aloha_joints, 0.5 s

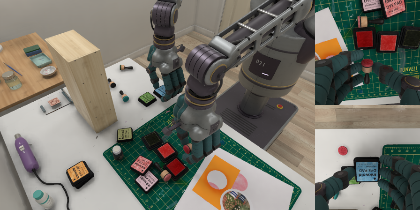R joints 8 50 14 82 -39 55 -65, 788 -201 84, 1 0 -100, 0 100 0, 63, tips 0 -48 232, 37 43 235, 0 44 235, -37 42 235. L joints -10 73 -10 36 -11 73 93, 932 96 91, 0 0 -100, -12 -99 0, 25, tips 0 27 231, 37 -23 234, 0 -27 235, -37 -23 234. Torso joints 17. Camera 1273 311 707, -46 -52 -72, -74 67 -1
[-0.167, 1.271, -0.170, 0.636, -0.190, 1.276, 1.619, 0.13, 0.000, 0.027, 0.231, 0.037, -0.023, 0.234, 0.000, -0.027, 0.235, -0.037, -0.023, 0.234, 0.147, 0.865, 0.249, 1.437, -0.680, 0.968, -1.127, 0.31, 0.000, -0.048, 0.232, 0.037, 0.043, 0.235, 0.000, 0.044, 0.235, -0.037, 0.042, 0.235, 0.017]

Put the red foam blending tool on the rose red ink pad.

[-0.159, 1.300, -0.205, 0.600, -0.161, 1.075, 1.829, 0.05, 0.000, 0.024, 0.230, 0.037, -0.022, 0.234, 0.000, -0.023, 0.234, -0.037, -0.023, 0.233, -0.017, 0.961, 0.248, 1.364, -0.669, 0.997, -0.993, 0.24, 0.000, -0.044, 0.231, 0.037, 0.042, 0.235, 0.000, 0.041, 0.234, -0.037, 0.041, 0.235, 0.018]
